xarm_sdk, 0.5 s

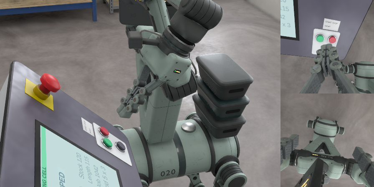R 333 14 1298, 0 0 -100, 0 -100 0, 116. L 331 556 1218, 53 -12 -84, 22 -94 27, 0. Camera 495 1205 1659, -24 -82 -52, -96 28 1
right.set_servo_cartesian([332.9, 14.5, 1297.6, -179.9, 0.0, 0.0])
right.set_gripper_position(850)
left.set_servo_cartesian([330.8, 556.4, 1218.3, 162.1, -27.9, 22.0])
left.set_gripper_position(0)

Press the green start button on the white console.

right.set_servo_cartesian([333.1, 14.4, 1297.4, -180.0, 0.0, 0.0])
left.set_servo_cartesian([328.2, 572.5, 1203.5, 158.5, -30.7, 26.1])
left.set_gripper_position(1)
